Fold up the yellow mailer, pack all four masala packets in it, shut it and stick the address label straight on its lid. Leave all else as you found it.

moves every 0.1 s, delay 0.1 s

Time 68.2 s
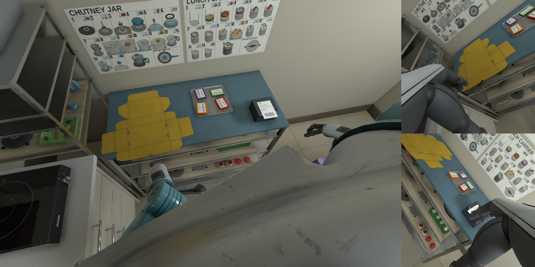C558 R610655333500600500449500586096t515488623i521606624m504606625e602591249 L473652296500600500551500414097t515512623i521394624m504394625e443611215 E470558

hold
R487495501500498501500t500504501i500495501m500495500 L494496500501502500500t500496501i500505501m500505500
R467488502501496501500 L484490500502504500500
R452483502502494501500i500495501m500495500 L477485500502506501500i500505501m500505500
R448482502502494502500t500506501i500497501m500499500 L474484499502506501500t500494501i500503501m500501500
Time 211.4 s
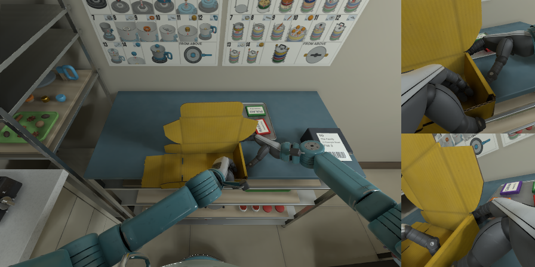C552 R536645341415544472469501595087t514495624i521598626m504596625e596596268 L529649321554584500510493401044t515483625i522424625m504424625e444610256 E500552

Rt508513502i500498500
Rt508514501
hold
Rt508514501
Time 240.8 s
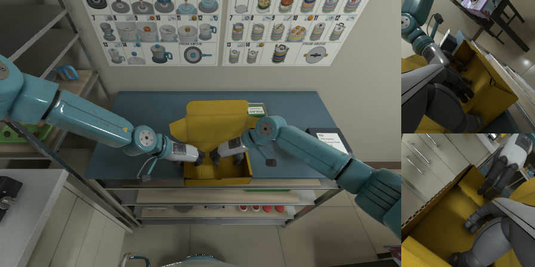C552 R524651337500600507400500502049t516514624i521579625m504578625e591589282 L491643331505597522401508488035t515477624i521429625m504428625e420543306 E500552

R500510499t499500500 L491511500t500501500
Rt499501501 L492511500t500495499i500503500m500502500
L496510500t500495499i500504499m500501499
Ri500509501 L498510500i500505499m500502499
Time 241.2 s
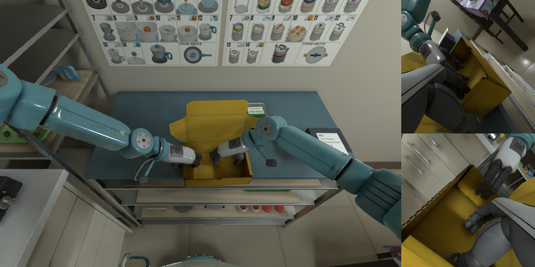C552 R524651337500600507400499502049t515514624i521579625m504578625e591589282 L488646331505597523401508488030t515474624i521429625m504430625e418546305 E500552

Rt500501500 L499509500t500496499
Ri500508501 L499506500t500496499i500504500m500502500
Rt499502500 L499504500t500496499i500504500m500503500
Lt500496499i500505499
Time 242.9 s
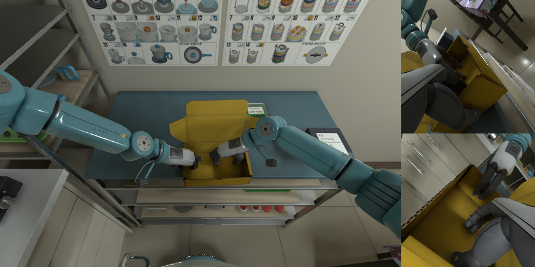C552 R524651337500600507400500502047t514517624i521579625m504578625e591589282 L488648331506597523401508489017t516465623i521434625m504433625e417549305 E500552

Lt502483493i499514495m500508497
Rt501499500i500506501
Ri500506501 Lt502481492i500515495
Rt500498500
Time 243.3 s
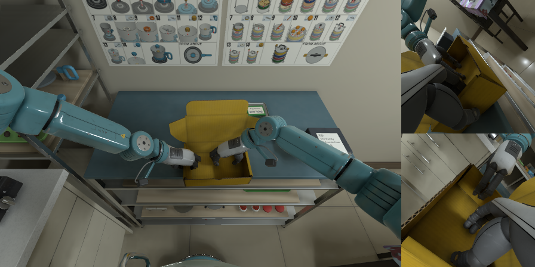C552 R524651337500600507400500502047t515517624i521579625m504578625e591589282 L488648331506597523401508489016t516465622i521435625m504434625e417549305 E500552

Lt502480492i499515495m500508497
Lt502479491i499516494
Rt501498500i500507501
Lt503476490i500518494m501510497
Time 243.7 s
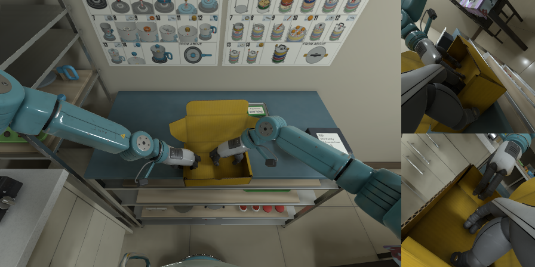C552 R524651337500600507400500502047t515516624i521578625m504578625e591589282 L488648331505597523401508489014t515464622i521436624m504435624e417549305 E500552

hold
Lt503475489i499517494m500509497
Lt503474488i499517494m500509497
Ri500508501 L503500500t503475488m500508498
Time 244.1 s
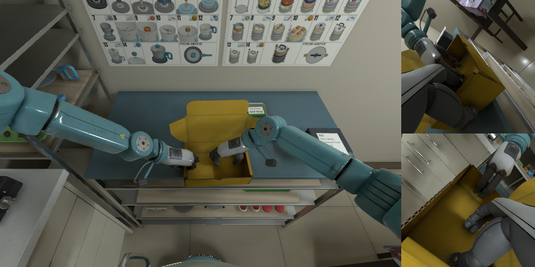C552 R524651337500600507400499502048t515515624i521577625m504578625e591589282 L488649331505597522401508488005t516460621i521442623m504440623e417549304 E500552

L503499501t504474487i499515494
L503498501t504472486i498516494m500510497
Rt500500501i500509501 L502497501t504470485i498517493m500510496
L503496501t505469483i499519492m501511495
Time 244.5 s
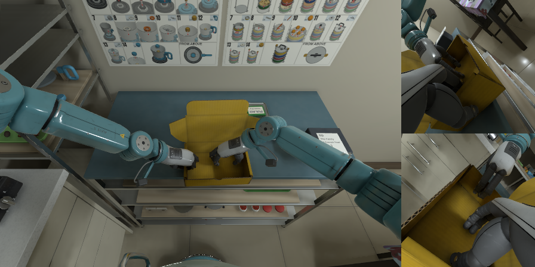C552 R524651337499600507400499502048t515515624i521577625m504578625e591589282 L488648330505597522401508489004t515460622i520443624m504441624e417548305 E500552

L503495501500500500500
hold
Rt500499500
L502496502
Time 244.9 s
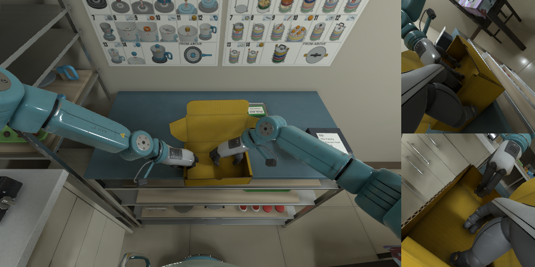C552 R524651336500600507400499502048t515515625i521578626m504578625e591589282 L488648330504597522401507489004t514460622i517443624m505441624e418548305 E500552

Ri499509500
hold
R501504498t500499499 L502498502t506468482i503519491m500512494
R501492499 L502502502
R500477499 L502505501
R502462499i501498500 L501509500
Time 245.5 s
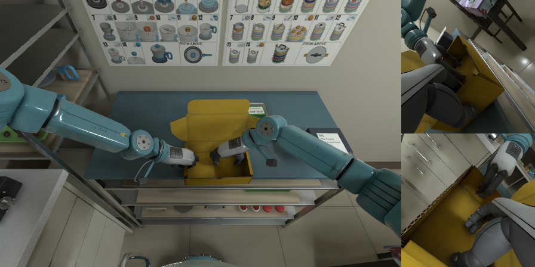C552 R524650336501600507400501502052t515515624i520585626m504578625e592588281 L488648331505597522401508489004t514460622i517443624m505441624e417548304 E500552

R503455496t500501500i501493500 L500508500t504474488i503516494m500509496
R503454497 Lt504476489
R513463497500502500500i500495499 L500506500t505472486i503518493m500510496
R531479495500504501500 L500503499t505468483i501520491m501511495
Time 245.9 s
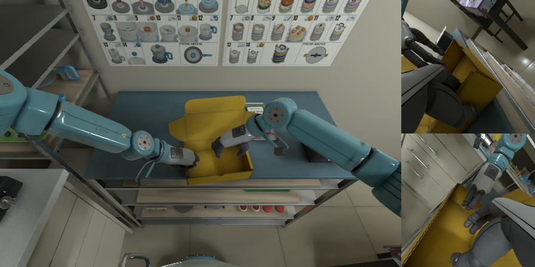C552 R525632335502600508400501503049t515515624i521581626m504578625e598583283 L488649331505597523401508489004t515460622i519442624m504442624e418549305 E500552

R545490492501506502500i500499500 L497502500499501500500i500519491
R549494492501507502500 L493503501i497518491
R547494492501507502500 L484503504i496518492m500512494
R546494492501507502500e533481471 L475503509500501501500t503470484i499520491
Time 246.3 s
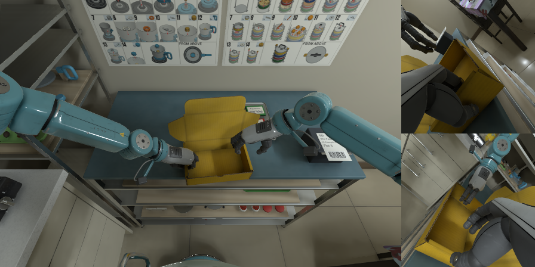C552 R541625332500600509401499511048t515515624i521579625m504578625e611578274 L487648331506597522401508489003t516459622i521442624m505441624e416549304 E500552

R547494492502507502500 L470502511i502522490
R548494492502507502500 L468502512500502500500
R548494492501507502500 L468502512
R548494492501507502500 L468502511500501500500
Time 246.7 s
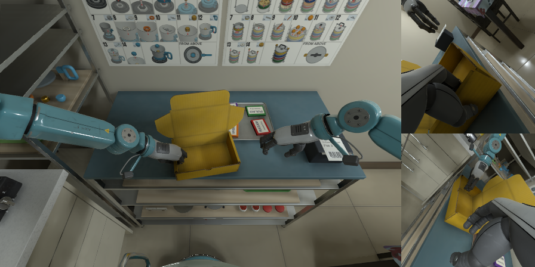C552 R561622328498599512402496521048t515515624i521578626m504578625e624570261 L476648336506597522401508491003t516459622i519441625m505441624e407552299 E500552

R549494492502506501500 L473502509i500521491
R549494492502507501500 L481502506500501501500
R549494492501507502500 L489502503t502470484i497519491
R549494492501507502500 L494503501t502469483i491513494m500513493
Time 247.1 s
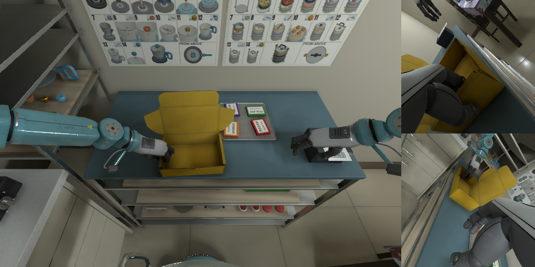C552 R582620325497599515405493531048t515515624i521578626m504578625e633558249 L466648340506597522401508493003t516460622i529444624m505441624e400554295 E500552

R538495494501505501500
R518498498 L499502500t507469483i497516493m500515492
R504500500500501500500
hold
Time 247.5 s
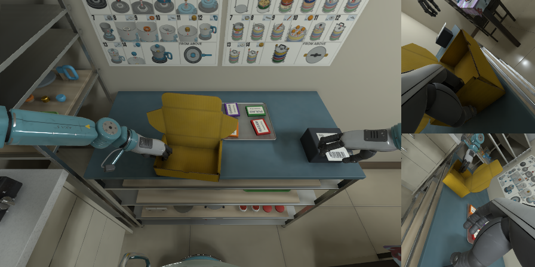C552 R597617323496599517408490537048t515515624i521578626m504578625e636549244 L464648340506597522401507493004t512459622i521443624m505440624e400554294 E500552

hold
L500501500500497500500
L500501499500494500500t509469483
L500501499499493500500
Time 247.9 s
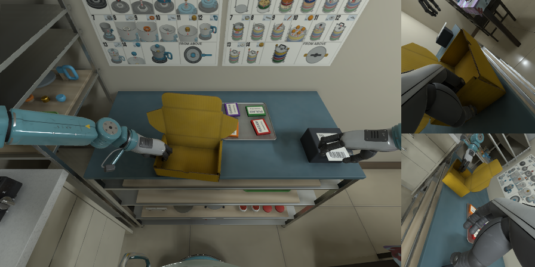C552 R597617323496599517408490538048t515515624i521578626m504578625e636549243 L464648340505597522401507492004t512460622i523444624m505440624e400554294 E500552

L500500499499493500500
L500500499500493500500
L501500499500494500500
L501500499500496500500t509471485i497514494
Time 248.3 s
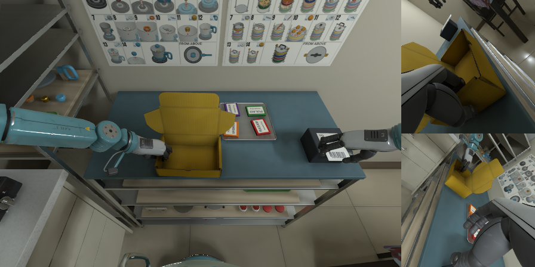C552 R597617323496599517408490538048t515515624i521578626m504578625e636549243 L464648339503597522402508482004t513460622i523443624m505440624e400552295 E500552

Lt509477489i497510496m500513494
Lt508479491i498510496m500512495
Li499512495m500511495
Lm500509495
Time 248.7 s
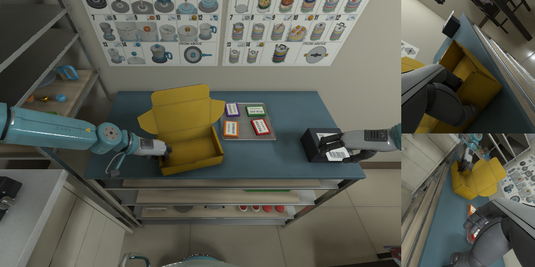C552 R597617323496599517408490538048t515515624i521578626m504578625e636549243 L465648339503597522403508478004t516460622i521441625m505442624e400551295 E500552

hold
hold
L500501499
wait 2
Lt503478489i499516493m500509495
Lt504475487i498519492m500510494
Lt502487495i499510497m500505498
Lt500501500i500500501m501500500
Li501499500m501499500
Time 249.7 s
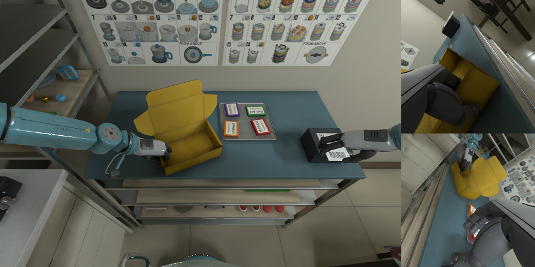C552 R597618323496599517408490538048t515515624i521578626m504578625e636549243 L464648339503597522403508478004t517459622i521440625m504442624e400551296 E500552

Lt501502500i500499500m500499500
Lt500502500i500498499m500498500
Lt500503500i500497500m500497500
Lt499509501i500495500m500493501
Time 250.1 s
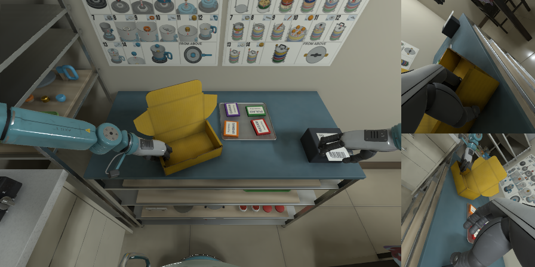C552 R597618323496599516408490538048t515515624i521578626m504578625e636549243 L464648339503597522403508478010t517462623i522437625m505440624e400551295 E500552

Lt499509501
Lt499507501i500498500m500497501
Lt499504501
hold
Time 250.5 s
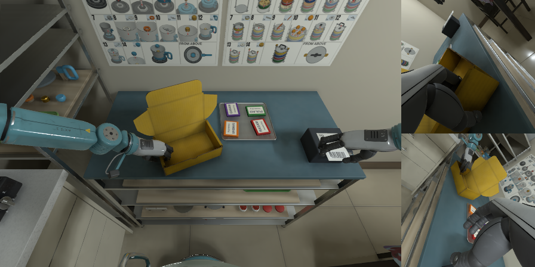C552 R597617323496599517408490538048t515515624i521578626m504578625e636549243 L464648339503597522403508478024t516471624i522433626m505434625e400551295 E500552

hold
L500494500m499500500
L500483500
L499475500
L499473500m500499500
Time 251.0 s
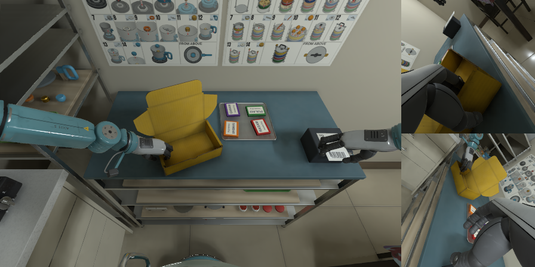C552 R597618323496599516408490538048t515515624i521578626m504578625e636549243 L465645339503597522403508479025t515473624i522433626m504434625e400548296 E500552

L499477500499499500500
L497482501498496499500
L494488502497493497500
L490495503496489496500
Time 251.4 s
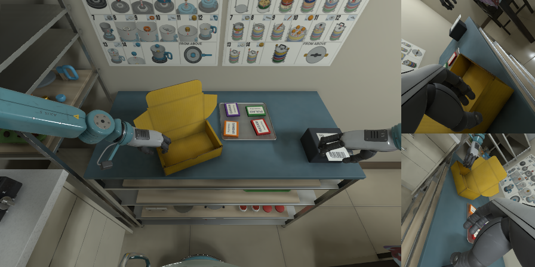C552 R597618323496599517408490538048t515515624i521578626m504578625e636549243 L464635339503598521403508476025t515473624i522433626m504433625e399538296 E500552

L491501502496490496500
L495505501
L499507501
L500507500
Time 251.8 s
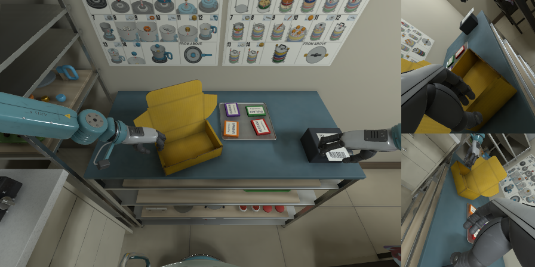C552 R597617323496599517408490538048t515515624i521578626m504578625e636549243 L461635339505598517407511464025t515473624i522433626m504433625e396539294 E500552

L500507499
L499508500i499501500
L499508499
L499506499
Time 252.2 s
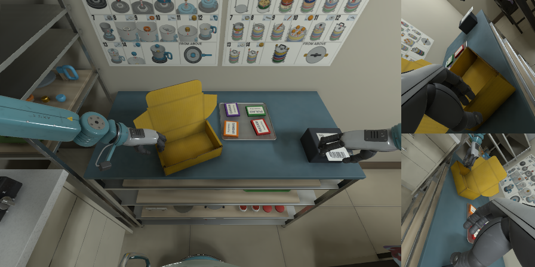C552 R597618323496599517408490538048t515515624i521578626m504578625e636549243 L461637340506598518407512464025t515473624i521433626m504433625e395542294 E500552

L500497500
L500488500
L500482500
L500480500
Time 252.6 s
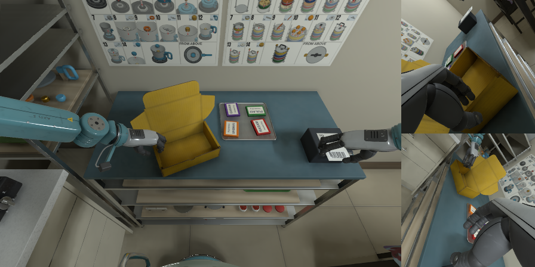C552 R597618323496599516408490538048t515515624i521578626m504578625e636549243 L461636339505598517407511464024t515473624i521434625m504433625e395541293 E500552

L501484500
hold
L500499500
hold
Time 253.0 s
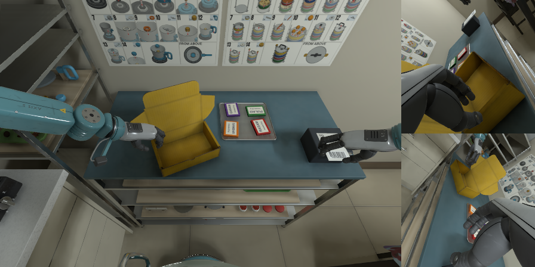C552 R597618323496599517408490538048t515515624i521578626m504578625e636549243 L461630339505598517407511464024t515473624i521434625m504433625e395535293 E500552

hold
hold
L496507496500497500500
L492514493500495500500
L493514494500496500500
